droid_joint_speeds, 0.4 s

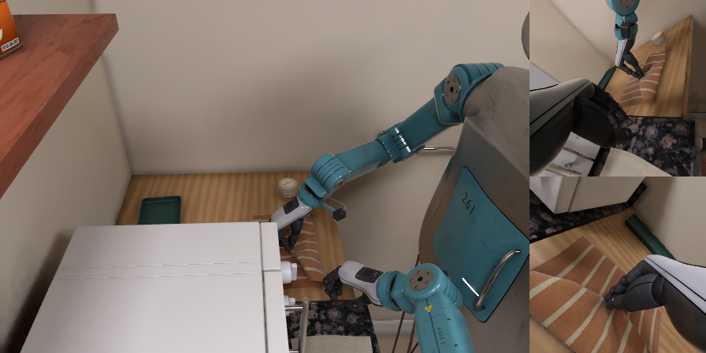R joints 3 40 -23 121 18 -74 37, 391 -260 934, -6 0 -100, 100 1 -6, 0, tips 15 42 126, 23 47 125, 6 51 127. L joints 65 28 -104 128 6 -60 71, 316 -39 1000, 16 -19 -97, -63 73 -25, 18, tips 15 -31 125, 21 -63 126, 4 -63 125. Torso joints 440. Base. Camera 542 472 1704, -10 -79 -60, -99 13 0

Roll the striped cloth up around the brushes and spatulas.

[0.00, -0.01, -0.01, -0.02, 0.00, 0.01, 0.00, 1.00, 0.000, 0.000, 0.000, 0.000, 0.000, 0.000, 0.000, 0.000, 0.000, 0.00, 0.00, 0.00, 0.00, 0.00, 0.00, 0.00, 0.81, 0.000, 0.000, 0.000, 0.000, 0.000, 0.000, 0.000, 0.000, 0.000, 0.000, 0.000, 0.000, 0.000]
